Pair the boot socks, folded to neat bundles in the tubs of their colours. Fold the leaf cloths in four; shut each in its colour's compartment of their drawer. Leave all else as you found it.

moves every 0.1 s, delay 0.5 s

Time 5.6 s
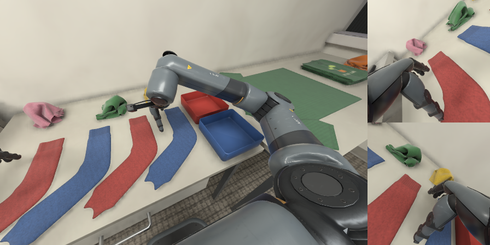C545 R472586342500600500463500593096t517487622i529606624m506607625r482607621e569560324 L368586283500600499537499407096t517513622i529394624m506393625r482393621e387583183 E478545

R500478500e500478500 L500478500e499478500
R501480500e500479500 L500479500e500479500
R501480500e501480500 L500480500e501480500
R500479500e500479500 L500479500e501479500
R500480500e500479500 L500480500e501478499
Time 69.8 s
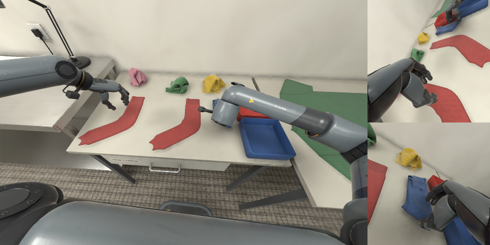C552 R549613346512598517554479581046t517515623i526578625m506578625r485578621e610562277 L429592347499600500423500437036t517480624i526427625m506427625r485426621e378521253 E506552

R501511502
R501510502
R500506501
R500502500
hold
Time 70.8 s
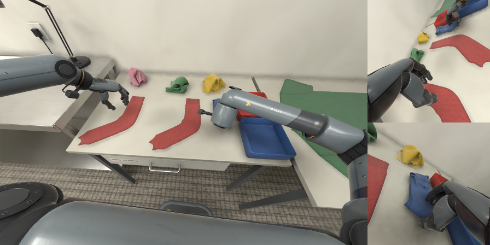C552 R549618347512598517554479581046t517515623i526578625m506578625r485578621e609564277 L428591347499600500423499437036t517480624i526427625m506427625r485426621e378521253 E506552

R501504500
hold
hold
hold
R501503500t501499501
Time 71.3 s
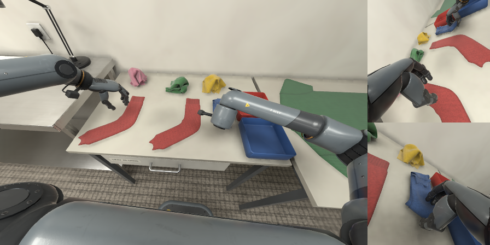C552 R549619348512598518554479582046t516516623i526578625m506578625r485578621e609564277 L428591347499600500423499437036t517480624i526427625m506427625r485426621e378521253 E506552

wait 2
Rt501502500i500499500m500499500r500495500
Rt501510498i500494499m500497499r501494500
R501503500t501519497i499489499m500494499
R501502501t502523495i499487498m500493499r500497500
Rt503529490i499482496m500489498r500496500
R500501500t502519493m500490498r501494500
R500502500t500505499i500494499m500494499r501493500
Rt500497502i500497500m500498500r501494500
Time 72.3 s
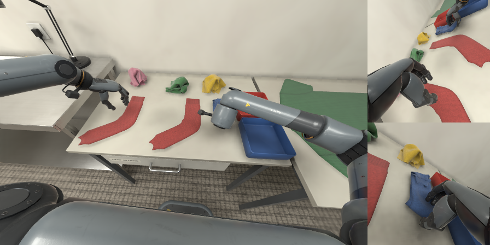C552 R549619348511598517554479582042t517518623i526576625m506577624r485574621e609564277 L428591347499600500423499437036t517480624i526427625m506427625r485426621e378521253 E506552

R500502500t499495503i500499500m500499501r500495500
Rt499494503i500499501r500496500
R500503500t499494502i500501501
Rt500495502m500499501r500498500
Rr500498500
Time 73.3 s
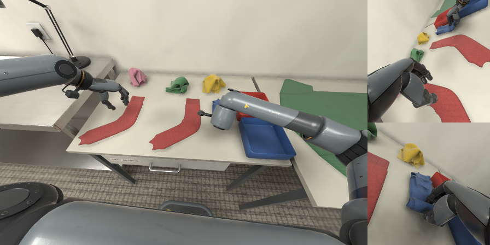C552 R549620348512598518554479581013t517534622i525562624m506565624r486561621e609565277 L428591347499600500423499437036t517480624i526427625m506427625r485426621e378521253 E506552

Rt499491501
R501503499t499490501i500504500m500503500
Rt499489502i500503501
Rt499489502
Rt499497501i500497500m500497500r500497500
R500504499t500509498i500494498r500495500
Rt502522493i499487496m500494498
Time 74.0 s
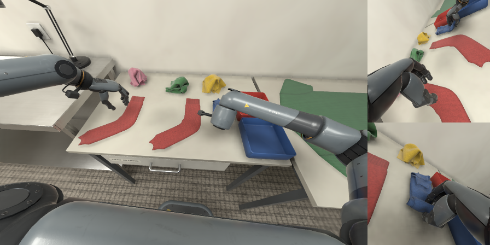C552 R549620348512598518554479581022t517530622i526569624m506569624r485569621e609565277 L428591347499600500423499437036t517480624i526427625m506427625r485426621e378521253 E506552

R501503500t503529489i499484495m500492497r500497500
R500501500t503525489i499485495m500492497r500498500
R500501499t503519491i499486496m500492498r500497500
R500502499
R500503500t503516492r500497500
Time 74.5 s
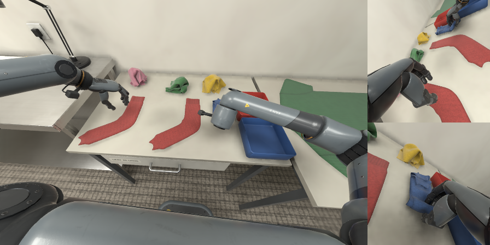C552 R549620348512598518554479581023t517529623i525568624m506569624r486567621e609564277 L428591347499600500423499437036t517480624i526427625m506427625r485426621e378521253 E506552

Rt502513495i499488497m500494499r500497500
Rt501508497i499491498m500495499
Rt502517493i499486496m500493498r500498500
Rm500492498r500498500
Rt503523489i499483494m500491497r500498500
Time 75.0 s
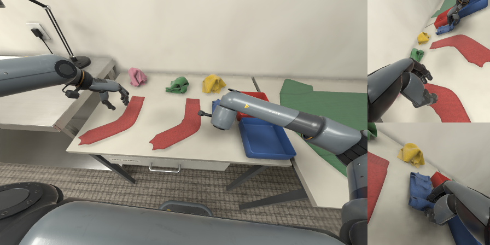C552 R549620348512598518554479581003t518543619i525562623m506564623r486563621e609565277 L428591347499600500423499437036t517480624i526427625m506427625r485426621e378521253 E506552

Rt504524488i499482493m500490497r500498500
Rt504525487i498481493r500498500
Rm500489496r500497500
hold
R500503500t504526486i498480492
Rr500498499
hold
Rm500489496
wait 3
R500498500499500501500
R500494500497499502500
R501491502496498502500
R501487503496497502500r500498500
R501484504496496503500
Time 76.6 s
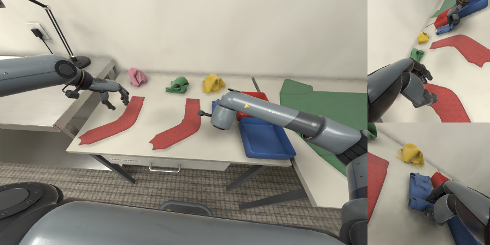C552 R549620348512598518554478581002t518543621i525561624m506562624r486558621e609565277 L428591347499600500423499437036t517480624i526427625m506427625r485426621e378521253 E506552

R501484505496496503500
R501485507495495503500
R501486509494493503500
R501486510494492504500
R501487511493493504500
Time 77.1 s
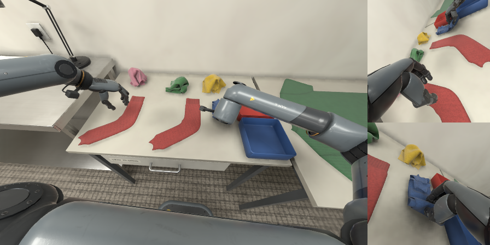C552 R549615348509599513552485584002t518543621i525561624m506562624r486558622e610562277 L428591347499600500423499437036t517480624i526427625m506427625r485426621e378521253 E506552

R502489512493493503500m500489496
R501491513493492503500
R502493513494492503500t504527486
R502494513494492502500
R502495513493492502500i498480492
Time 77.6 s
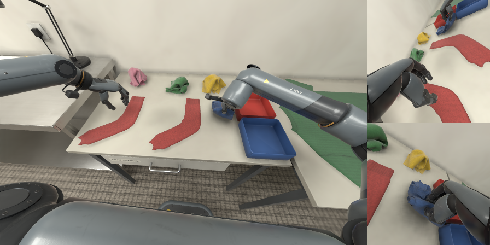C552 R550608353502600503542497591002t518543621i525561624m506561624r487557622e612557276 L428591347499600500423499437036t517480624i526427625m506427625r485426621e378521253 E506552

R502496514493491502500m500489495r500498499
R502497515494491502500
R502499514494492502500t503528485
R502500514494492502500
R502502514494492501500
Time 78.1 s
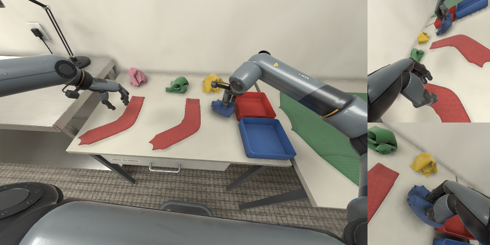C552 R551603359498599490529510595002t518543621i525561624m506561624r487557622e610555278 L428591347499600500423499437036t517480624i526427625m506427625r485426621e378521253 E506552

R501505514494491500500i498479491
R501507514494492500500
R501507513495493501500
R502508511496493500500
R501507508497495500500
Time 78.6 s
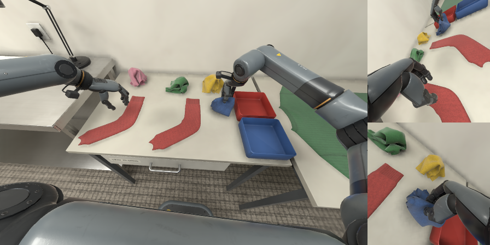C552 R552602367497597477513523596002t518543621i525561624m506561624r487556621e606556283 L428591347499600500423499437036t517480624i526427625m506427625r485426621e378521253 E506552

R500505505498497500500
R501503503499498500500
hold
hold
hold
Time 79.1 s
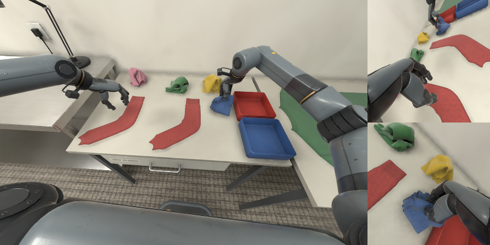C552 R552606373501594467499533594002t518543621i525561624m506561624r487556621e598557289 L428591347499600500423499437036t517480624i526427625m506427625r485426621e378521253 E506552

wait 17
R500502502499501500500
R501504504500502500500
R501505505500502500500
R501505505500502500500
R501504505501502500500
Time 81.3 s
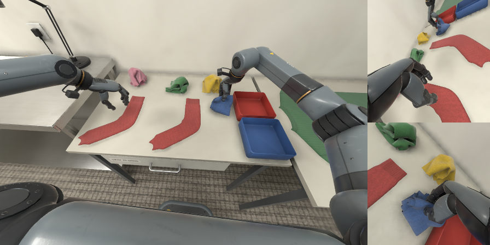C552 R553607374501594466497534594002t518543621i525561624m506561624r487556621e596557290 L428591347499600500423499437036t517480624i526427625m506427625r485426621e378521253 E506552

R501504505501502500500
hold
hold
hold
hold
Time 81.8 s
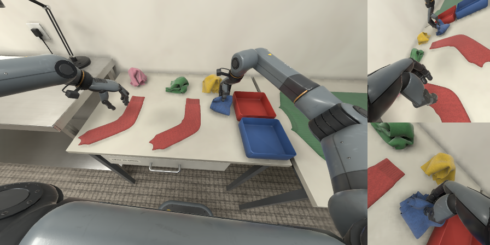C552 R553609376500594465500535594002t518543621i525561624m506561624r487556621e595558292 L428591347499600500423499437036t517480624i526427625m506427625r485426621e378521253 E506552

R501500503501501500500t503525487i498481492m500490496
R501501506502502500500t502521490i499483494m500491497
R501501508503502500500t501514494i499488496m500494498r500502500
R501501510504502500500t499500500i500495499m500498499r500504500
R501500512504502500500t499485502i501506500m500506500r499511500
R501500512504502500500t499490502i500501500m500501500r500504500
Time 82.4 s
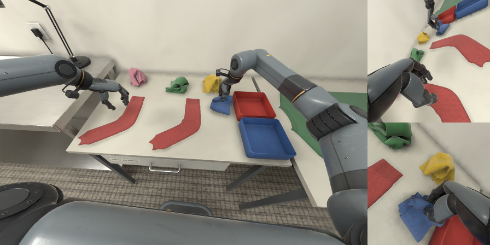C552 R553610378500594466501534594002t518543621i525561624m506561624r487556621e594558292 L428591347499600500423499437036t517480624i526427625m506427625r485426621e378521253 E506552

R501500510505502500500t499485501i501507500m500506500r499507500
R501499506505501499500t499494501i500502500m500502500r500502500
R501498502504501499500t500492500i501507500m500507500r499507500
R500496500504501500500t500499500i500502500m500502500r500503500
R500494499504501500500t500494500i501506500m500507500r499507500
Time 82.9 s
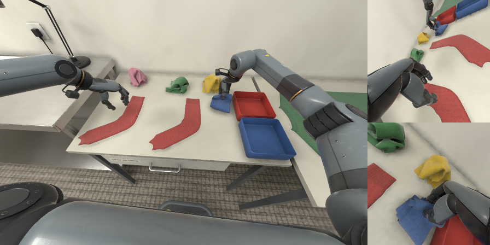C552 R554611383498596472505528596012t517535623i525563625m506564624r486563621e592558293 L428591347499600500423499437036t517480624i526427625m506427625r485426621e378521253 E506552

R499492499504501500500t500499500i500502500m500502500r500502500
R500490499504501500500t500493500i501507500m500507500r499506500
R500488498504501500500t500498500i500502500m500501500r500501500
R499486496504501499500t500493500i501506500m500506500r499506500
R499485496503501499500t500498500i500501500m500502500r500502500e506497496
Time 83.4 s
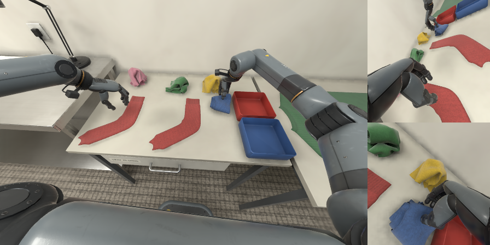C552 R554610385499598480508520598029t517524624i526569625m506569625r485569621e593558293 L428591347499600500423499437036t517480624i526427625m506427625r485426621e378521253 E506552

R499485496503500500500t500495500i500505500m500505500r499506500e506498496
R499486496503500500500t500498500i500502500m500502500r500502500e506497496
R499489496t500496500i500504500m500504500r500504500 L500499500
R500491497501501500500m500502500
R500495498
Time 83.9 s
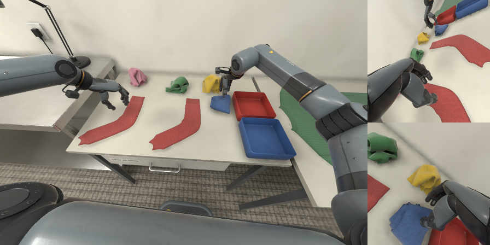C552 R553604385499599487510513599043t516517624i526576625m506576625r485576621e597556290 L428591347499600500423499437036t517480624i526427625m506427625r485426621e378521253 E506552

hold
hold
hold
R499500495503501499500i500501500m500501500
R499500490507503498500t500498500i500502500m500502500r500502500
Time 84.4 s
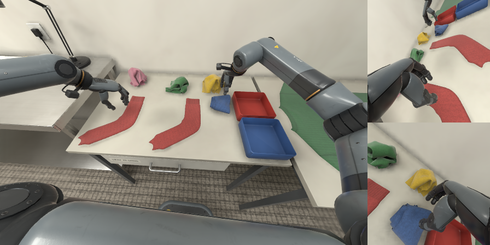C552 R553597383499600491511509599051t516513624i527581625m506581625r484581621e600554288 L428591347499600500423499437036t517480624i526427625m506427625r485426621e378521253 E506552

R499502486510505498500m500502500
R498503483512506498500t500498500i500502500m500502500r500502500
R498505483513506497500t501498500i500502500m500502500r500502500
R498506484513507497500t501498500i500502500m500502500r500502500
R498508485512507497500t500498500i500502500m500502500r500502500
R498509487512506497500t500498500i500502500m500502500r500502500
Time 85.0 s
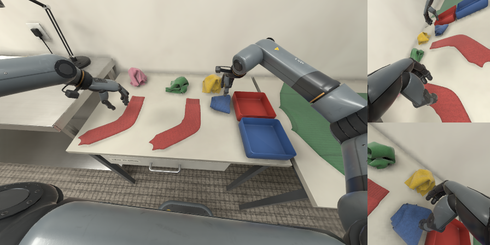C552 R553598380501600498514502599054t516512624i527582625m506582625r484582621e603554286 L428591347499600500423499437036t517480624i526427625m506427625r485426621e378521253 E506552

R497511488511506497500t500498500
R498514489510506497500
R498519490510505497500
R498523492509504497500
R498522495506502498500e497505502
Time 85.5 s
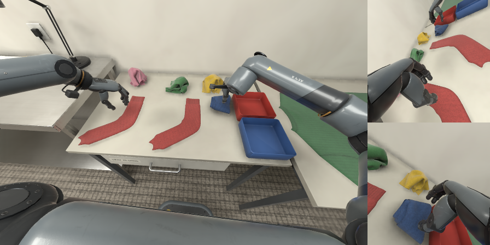C552 R552601373507597522525477594059t517509624i527585625m506585625r484585621e609555279 L428591347499600500423499437036t517480624i526427625m506427625r485426621e378521253 E506552

R499519498503501498500e496490508
R501514501e495485510
R501510501e497487507
R501505500
R501501500
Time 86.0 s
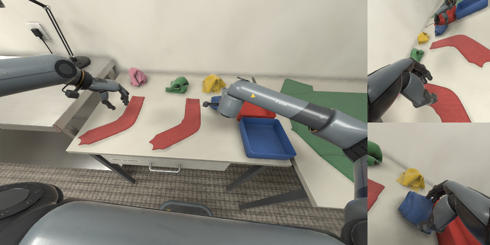C552 R551610368514591538532459586062t517507624i527586625m506586625r484586621e610560277 L428591347499600500423499437036t517480624i526427625m506427625r485426621e378521253 E506552

hold
hold
hold
hold
R501502500t500502500i500499500m500499500r500496500
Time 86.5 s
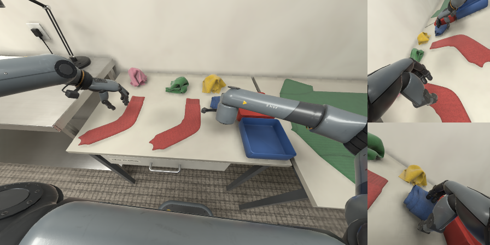C552 R552616368516590540532457585062t517507624i527586625m506586625r484586621e608556280 L428591347499600500423499437036t517480624i526427625m506427625r485426621e378521253 E506552

R502505501t500509500i500495500m500497500r501494500e499497502
R502505501t500505500m500495500r500496500e499496502
R502503502t500509500i500494500r500496500
R502503502t501519497i499488499m500493499r500495500
R501503503t502533492i498481497m500489498r500494500
R501501503t503534488i498478495m500486497r501493500
R501500503t503525490i499482495m500487497r501491500
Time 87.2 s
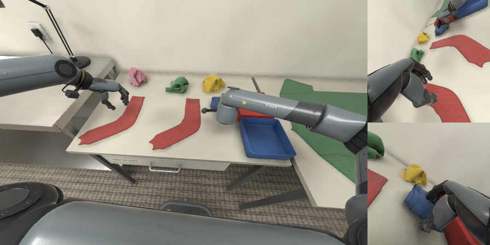C552 R552617369516590539532457585055t517512624i527583625m506584625r484582621e608555281 L428591347499600500423499437036t517480624i526427625m506427625r485426621e378521253 E506552

R501501502t502511496i499486497m500490499r501491500
Rr501493500
R501502501m500492499r500495500
R501502502t502514495i499485496m500491498r500495500
hold
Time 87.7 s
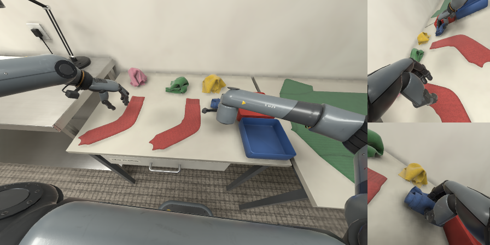C552 R553618370516590539532457585011t518542618i525567623m506571623r485574621e607555281 L428591347499600500423499437036t517480624i526427625m506427625r485426621e378521253 E506552

R500502501t501513496i499486496r500497500
R500502501t502517493i499484495m500491497r500497500
Rt503522490i498481493m500489496
Rt503523489i498480493m500488496
R500503501t503523489r500498499
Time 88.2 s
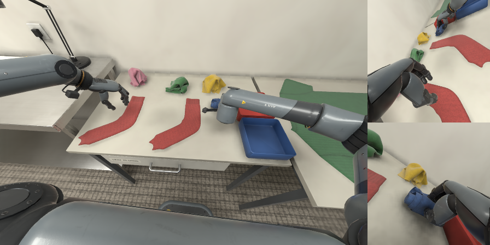C552 R553618371516590540532457585009t518540619i525565624m506566624r486563621e607555282 L428591347499600500423499437036t517480624i526427625m506427625r485426621e378521253 E506552

Rt503523489i498479493
Rt503524488i498479492r500498499
R501503501m500487495r500498500
Rt503525488i498478492
Rr500498500
hold
Rm500487495r500497499
Rt503526487
hold
Ri498477491
Rr500498500
hold
R500502501
R500497502
R500492502m500487495
R500486502
R500481501m500487495
R500479499500499500500
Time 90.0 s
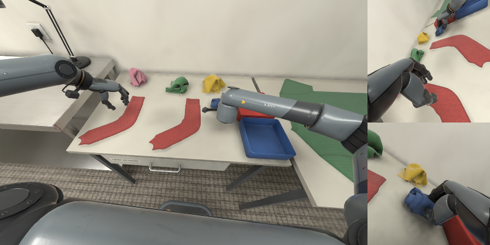C552 R553618371516590540532457585007t518541620i525564625m506564625r486558622e607555282 L428591347499600500423499437036t517480624i526427625m506427625r485426621e378521253 E506552

R500479498
R501480498500498501500
R501479498r500498499
R501479497500498500500
R502480496m500487494
